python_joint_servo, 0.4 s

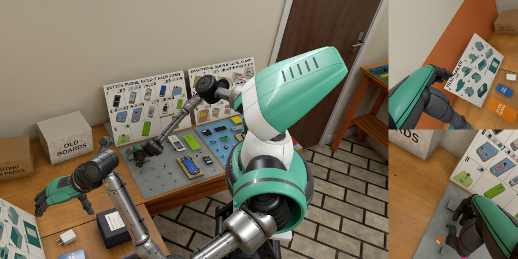R joints 65 52 -109 89 29 -66 131, 472 -345 839, 10 4 -99, 51 -86 2, 3, tips 17 34 106, 18 60 108, 6 44 74, -10 40 66, -21 39 60. L joints 63 41 -23 99 48 -106 25, 530 276 1293, 0 0 -100, -100 0 0, 96, tips 15 12 123, 21 -106 124, 4 -106 125, -13 -107 122, -28 -104 102. Torso joints 407. Base. Camera 237 854 2098, 0 -76 -64, -99 -9 11
right.servo_j([1.140, 0.906, -1.897, 1.556, 0.506, -1.153, 2.278])
right.gripper.move(0.003)
right.move_thumb(0.017, 0.034, 0.106)
right.move_index(0.018, 0.060, 0.108)
right.move_middle(0.006, 0.044, 0.074)
right.move_ring(-0.010, 0.040, 0.066)
right.move_little(-0.021, 0.039, 0.060)
left.servo_j([1.099, 0.719, -0.403, 1.735, 0.839, -1.845, 0.428])
left.gripper.move(0.096)
left.move_thumb(0.015, 0.012, 0.123)
left.move_index(0.021, -0.106, 0.124)
left.move_middle(0.004, -0.106, 0.125)
left.move_ring(-0.013, -0.107, 0.122)
left.move_little(-0.028, -0.104, 0.102)
torso.move(0.407)
base.move(0.000, 0.000, 0.000)

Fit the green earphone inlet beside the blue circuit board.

right.servo_j([1.140, 0.871, -1.928, 1.514, 0.510, -1.140, 2.295])
right.gripper.move(0.004)
right.move_ring(-0.010, 0.040, 0.065)
right.move_little(-0.021, 0.039, 0.059)
left.servo_j([1.100, 0.719, -0.403, 1.737, 0.839, -1.847, 0.429])
